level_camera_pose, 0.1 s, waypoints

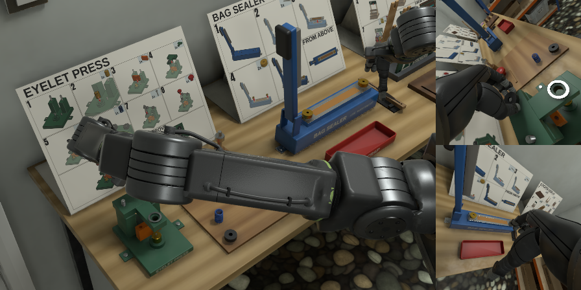R 339 660 909, 0 100 0, -5 0 100, 81, tips 13 -10 103, 18 89 104, 3 89 105, -11 90 102, -24 88 86. L -135 829 760, 0 100 0, -79 0 -61, 18, tips 14 -22 104, 20 -52 105, 5 -54 105, -8 -36 47, -18 -35 43. Base. Camera 939, 1 68 73, 100 -1 0
R585665477500600500495500600081t500500500i500500500m500500500r500500500l500500500 L466707440500600500421500439018t500500500i500500500m500500500r500500500l500500500 B500500500

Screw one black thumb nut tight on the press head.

L466707441500600500421500439004t500499500i500500501m500501500r500501501 B500501499
